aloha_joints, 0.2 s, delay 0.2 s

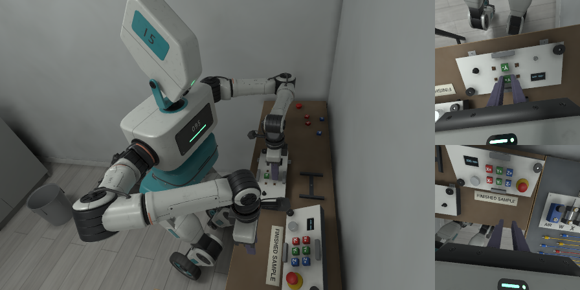R joints 128 42 -121 97 -63 83 28, 467 -231 169, 0 0 -100, 32 -95 0, 23. L joints 82 37 -82 117 -94 96 97, 386 122 53, 1 -1 -100, -31 95 -1, 19. Torso joints 250. Base. Camera 664 -516 868, -48 57 -67, 84 53 -16
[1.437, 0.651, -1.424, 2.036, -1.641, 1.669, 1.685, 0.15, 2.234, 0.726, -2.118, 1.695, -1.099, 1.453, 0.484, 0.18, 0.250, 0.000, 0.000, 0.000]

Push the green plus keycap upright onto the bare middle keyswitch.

[1.434, 0.652, -1.431, 2.019, -1.656, 1.671, 1.672, 0.07, 2.232, 0.722, -2.117, 1.690, -1.097, 1.454, 0.483, 0.18, 0.250, 0.000, 0.000, 0.000]
